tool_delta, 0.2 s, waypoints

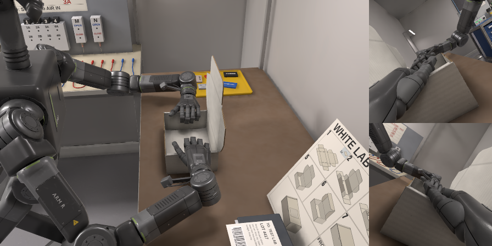R 3 692 810, -15 76 63, 0 -64 77, 0, tips 64 96 80, 23 80 105, 5 84 111, -13 78 106, -32 69 91. L -14 696 1007, -8 79 -61, -8 60 79, 0, tips 66 -98 76, 22 -57 84, 5 -57 85, -12 -54 84, -30 -54 80. Base. Camera 720, -1 56 83, 100 1 0

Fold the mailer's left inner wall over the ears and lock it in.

R500495505500499499500t505494504i500501500m500500499r499501500l500500500 L498513509500498498500t500502503i500494509m500493512r500493509l500497504 B500500500
